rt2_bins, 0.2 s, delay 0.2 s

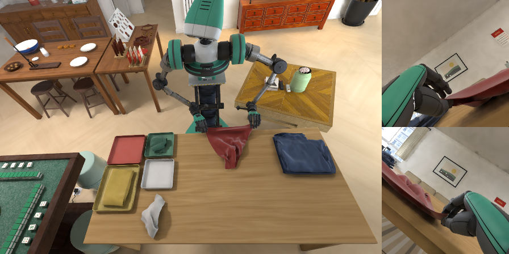R 383 -33 21, 70 26 -67, 62 23 75, 0, tips 15 53 122, 21 65 125, 4 65 125, -12 63 121, -27 65 109. L 400 291 59, 91 -10 -40, -40 4 -91, 6, tips 15 -36 124, 21 -57 126, 4 -57 126, -13 -56 122, -27 -58 109. Base. Camera 1188 -31 1108, -61 -8 -79, -1 100 -9

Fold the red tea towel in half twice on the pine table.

0 128 128 128 128 128 128 255 128 128 128 128 128 128 128 128 128 128 128 128 128 128 128 128 128 128 128 128 128 255 128 126 128 128 131 128 128 131 128 128 130 128 128 131 128 128 128 128
